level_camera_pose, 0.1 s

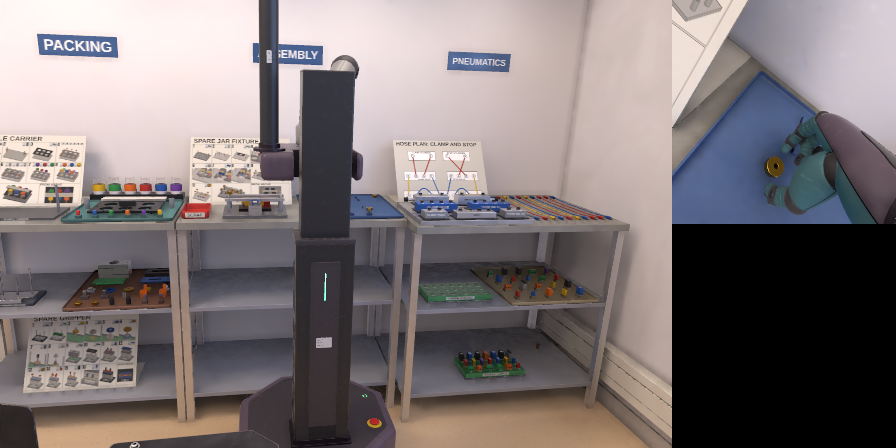R -51 445 2135, 0 100 0, -15 0 99, 27, tips 15 18 124, 15 76 127, 6 44 74, -10 40 66, -21 39 60. Base. Camera 472, 1 25 97, 100 -3 0
R487611784500600500485500599027t500500500i500500500m500500500r500500500l500500500 B500500500

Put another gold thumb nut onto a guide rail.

R487613784500600500485500599027r499500500
